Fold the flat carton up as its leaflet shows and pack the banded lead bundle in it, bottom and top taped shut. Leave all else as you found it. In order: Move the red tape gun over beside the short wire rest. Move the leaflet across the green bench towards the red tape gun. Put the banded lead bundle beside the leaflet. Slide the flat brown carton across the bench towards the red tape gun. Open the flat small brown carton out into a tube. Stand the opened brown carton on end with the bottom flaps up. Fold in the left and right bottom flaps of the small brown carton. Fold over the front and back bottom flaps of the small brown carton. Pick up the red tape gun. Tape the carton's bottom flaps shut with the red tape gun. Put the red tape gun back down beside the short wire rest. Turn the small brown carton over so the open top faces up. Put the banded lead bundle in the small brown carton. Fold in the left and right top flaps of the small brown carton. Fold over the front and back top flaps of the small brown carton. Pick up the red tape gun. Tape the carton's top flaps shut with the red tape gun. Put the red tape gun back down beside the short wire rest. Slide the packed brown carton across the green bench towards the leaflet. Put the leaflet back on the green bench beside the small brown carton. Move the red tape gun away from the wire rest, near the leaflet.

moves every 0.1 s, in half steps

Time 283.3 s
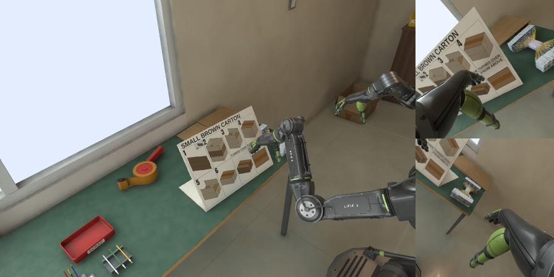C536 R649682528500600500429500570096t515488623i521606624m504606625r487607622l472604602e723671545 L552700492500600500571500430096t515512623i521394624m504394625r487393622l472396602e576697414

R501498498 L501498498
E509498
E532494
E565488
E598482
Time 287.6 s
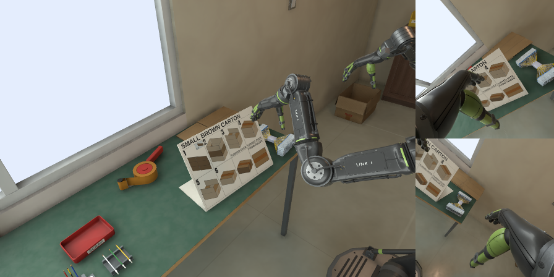C536 R649640528500600500429500571096t515488623i521606624m504606625r487607622l472604602e723629545 L552659492500600500571500430096t515512623i521394624m504394625r487393622l472396602e576655414

L500496498
B501502500
B506507500
B514516500
B521525499
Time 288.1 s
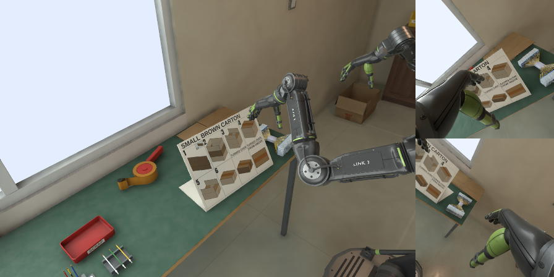C536 R645640528499600500429500571096t515488623i521606624m504606625r487607622l472604602e719629545 L547658492499600500571500429096t515512623i521394624m504394625r487393622l472396602e572655414

B528533499
B534539499
B537544499
B540548499
B542550499
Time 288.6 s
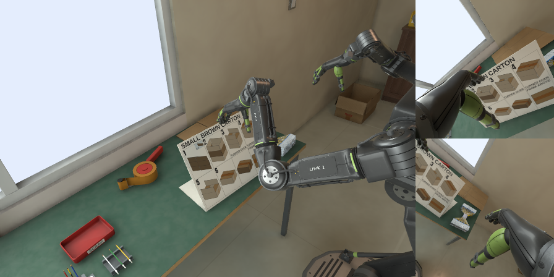C536 R613640525500600500429500571096t515488623i521606624m504606625r487607622l472604602e691629542 L516659490500600500571500429096t515512623i521394624m504394625r487393622l472396602e543655412

B542550499
B541549499
B539546500
B535541500
B530535499
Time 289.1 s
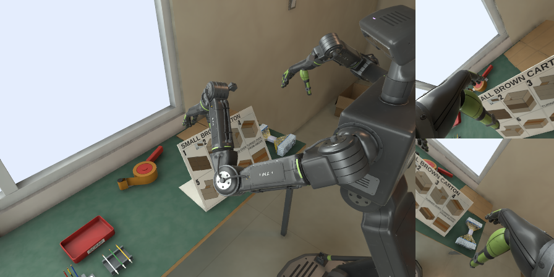C536 R580640522500600500430500571096t515488623i521606624m504606625r487607622l472604602e658629539 L483659487500600500571500429096t515512623i521394624m504394625r487393622l472396602e510655409

B524528499
R510498500 B517520500
B509511500
hold
hold
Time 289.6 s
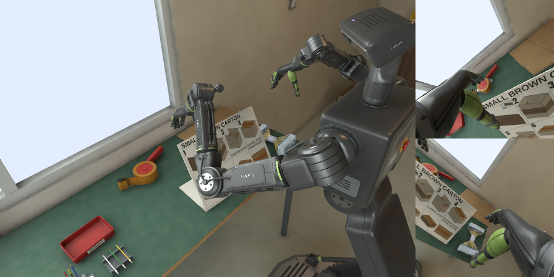C536 R572640521500600500430500571096t515488623i521606624m504606625r487607622l472604602e647629538 L474658487500600500570500429096t515512623i521394624m504394625r487393622l472396602e498655408

hold
hold
hold
hold
hold
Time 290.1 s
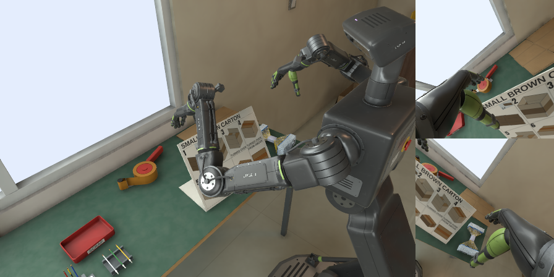C536 R572640522500600500430500571096t515488623i521606624m504606625r487607622l472604602e646629538 L474659487500600500570500429096t515512623i521394624m504394625r487393622l472396602e498655408

hold
hold
hold
E493502
E471507
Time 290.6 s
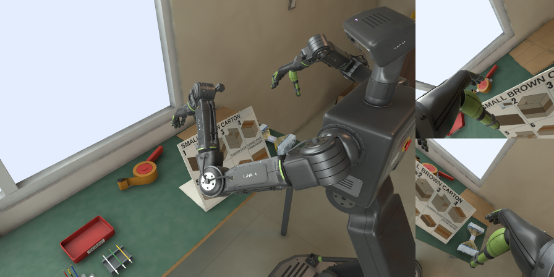C536 R572640522500600500430500571096t515488623i521606624m504606625r487607622l472604602e646629538 L474658487500600500570500429096t515512623i521394624m504394625r487393622l472396602e498655408

E439516
E406525
E384531
E378532
E391529
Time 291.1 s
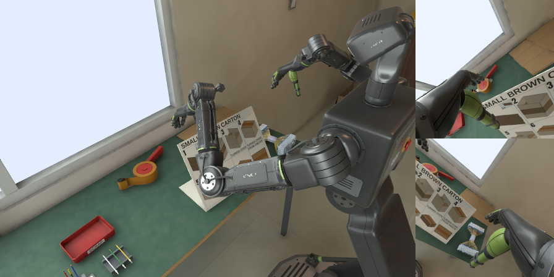C536 R572640522500600500430500571096t515488623i521606624m504606625r487607622l472604602e646629538 L474658487500600500570500429096t515512623i521394624m504394625r487393622l472396602e498655408

E421521
hold
hold
hold
hold
hold
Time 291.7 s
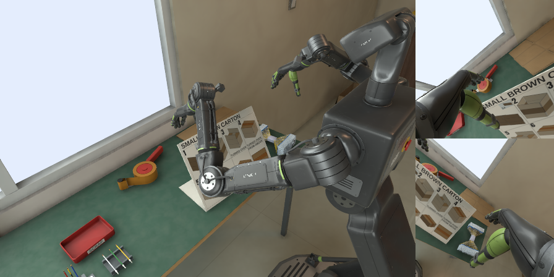C536 R572640522500600500430500571096t515488623i521606624m504606625r487607622l472604602e646629538 L474658487500600500570500429096t515512623i521394624m504394625r487393622l472396602e498655408

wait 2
B500502498
B499508490
B499518478
B498529466
B498538455
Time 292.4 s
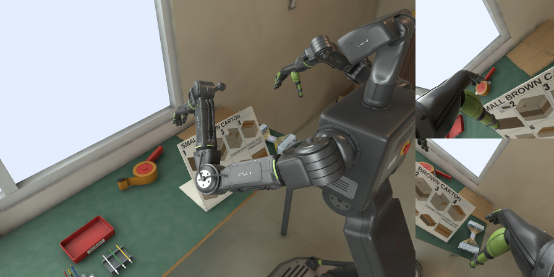C536 R575640519500600499434500575096t515488623i521606624m504606625r487607622l472604602e649629531 L475658490500600499566500425096t515512623i521394624m504394625r487393622l472396602e493655409

B498546445
B498553437
B498558431
B499561427
B499562425
